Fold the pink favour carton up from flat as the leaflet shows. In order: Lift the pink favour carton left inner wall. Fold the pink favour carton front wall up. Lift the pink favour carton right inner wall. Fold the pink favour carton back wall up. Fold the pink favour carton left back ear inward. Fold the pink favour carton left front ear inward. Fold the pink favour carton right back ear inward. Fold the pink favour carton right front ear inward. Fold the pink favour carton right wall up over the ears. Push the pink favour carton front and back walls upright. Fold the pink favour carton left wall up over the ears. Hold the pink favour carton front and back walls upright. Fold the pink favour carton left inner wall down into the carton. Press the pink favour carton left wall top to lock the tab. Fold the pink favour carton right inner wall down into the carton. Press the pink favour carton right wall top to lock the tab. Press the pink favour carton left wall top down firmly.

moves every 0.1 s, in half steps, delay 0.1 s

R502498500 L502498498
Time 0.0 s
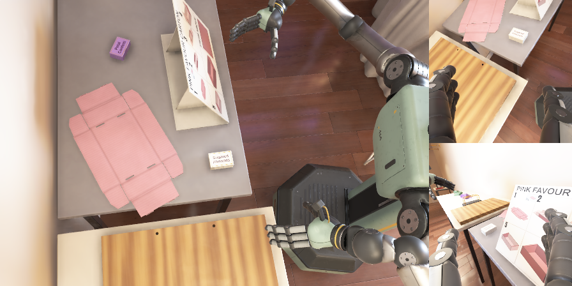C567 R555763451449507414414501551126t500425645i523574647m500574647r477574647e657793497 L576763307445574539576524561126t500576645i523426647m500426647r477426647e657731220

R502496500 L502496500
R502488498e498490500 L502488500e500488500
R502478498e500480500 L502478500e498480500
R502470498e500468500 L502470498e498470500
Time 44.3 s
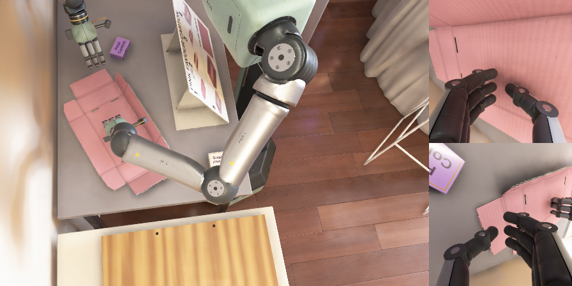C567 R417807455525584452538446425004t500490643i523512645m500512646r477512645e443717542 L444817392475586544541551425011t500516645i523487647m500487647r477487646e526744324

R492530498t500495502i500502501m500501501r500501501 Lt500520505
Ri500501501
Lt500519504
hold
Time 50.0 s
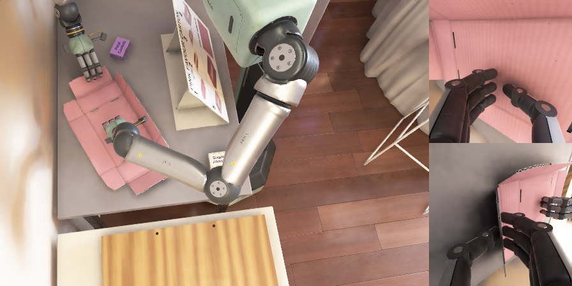C567 R417814445531570436538429441000t500493641i523507645m500508645r477508645e442725537 L444816391472586542547550428012t500516645i523487647m500487647r477487646e528745324

L503464481502508501500t500527504i500497500m500497500r500497500e498474483
R507498499 L497462476504516502500t500517502i500498500m500498500r500498500
R520496504499506502500 L486472470507524504500t500502499i500496500m500496500r500496500
R538494509499512502500 L482486466508530502500t500487497i500496500m500496500r500496500
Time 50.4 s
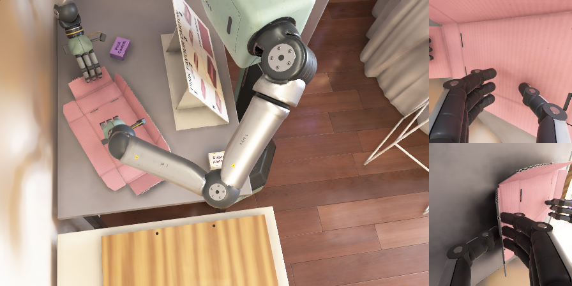C567 R419813445529570435537429440000t500493641i523507645m500508645r477508645e443725539 L442810386477585548537553424037t500538649i523483647m500483647r477484646e526740321

R556496514500516500500e529486547 L479492466510532503500t500485496i500495500m500495500r500495500
R564496516500520500500e534480552 L476492465510534503500i500496500m500496500r500496500
R559498513500520500500 L477496463508534502500t500495498i500495500m500495500r500495500
R547498509500516500500 L475496466510532503500t500498499i500498500m500498500r500497500
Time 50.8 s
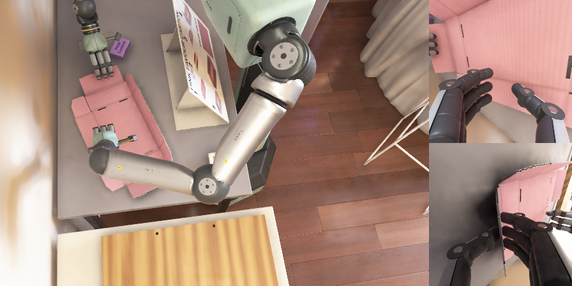C567 R431813448520570432529429436000t500493641i523507645m500508645r477508645e451721550 L437809378490580558516559421029t500525645i523478647m500478647r477478646e516734324

R527498505 L471500469510530503500t500502500i500495500m500495500r500495501e420458541
L466500471510530503500t500503500r500496500e404446562
L471502478506522501500e407454573
L476502485504514500500e422464579
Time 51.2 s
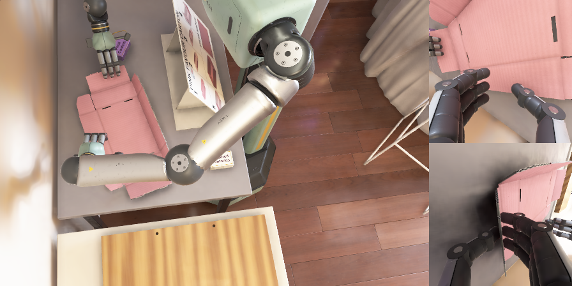C567 R432813448519570431527429435000t500493641i523507645m500508645r477508645e453720552 L430809373501576565501565424035t500527645i523474647m500474647r477474647e499724336

L487510491505510498500e432478586
L484502487504508502500e441490595
L473494486502508505500e461498574
L475494487503508504500
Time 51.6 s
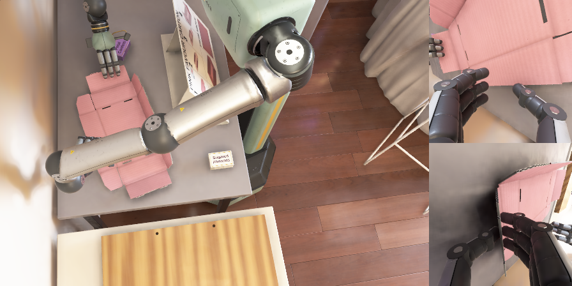C567 R433813449519570431527429435000t500493641i523507645m500508645r477508645e453720552 L424809371504574567494567426036t500528645i523474647m500474647r477474646e487721353

R505494498498500508500 L489512490504510500500
R510482498493502517500 L497528494505512498500
R513476500490502524500 L504526497503510499500
R513476500489500526500
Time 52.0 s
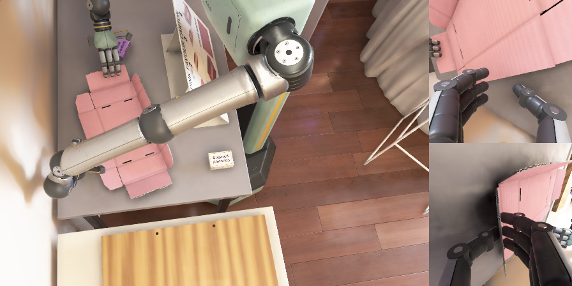C567 R434810448511569428534429438000t500493641i523507645m500508645r477508645e456717556 L422813370511572568490569429036t500528645i523474647m500474647r477474646e487727358

R509484500492500519500 L506502501
R504492500
hold
hold
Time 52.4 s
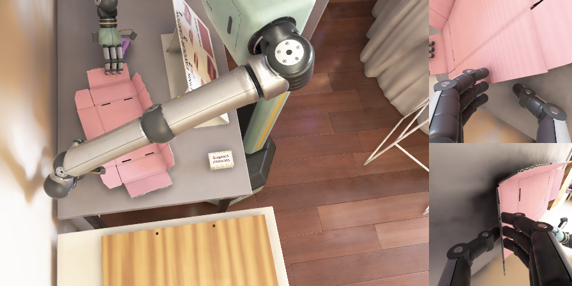C567 R435808448506567426540430440000t500493641i523508645m500508645r477508645e458715558 L422814370510572569490569429036t500528645i523474647m500474647r477474646e487727358

Rm500487494r500487494
hold
R504498500
Lm500499499
R504500500
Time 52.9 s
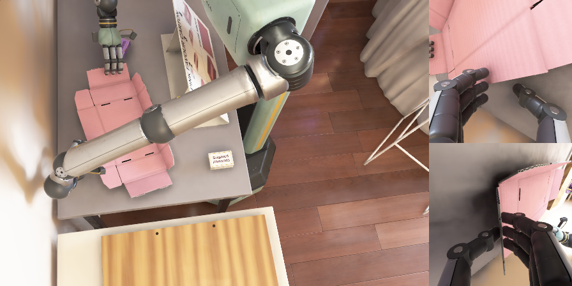C567 R435808449506567426540430440000t500493642i523508645m500508645r477508645e458715558 L422814370510572569490569429037t500528645i523474647m500473646r477474646e487727358

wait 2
Lm500501500
L507498499
L516498499500498500500
L529498501e504476471
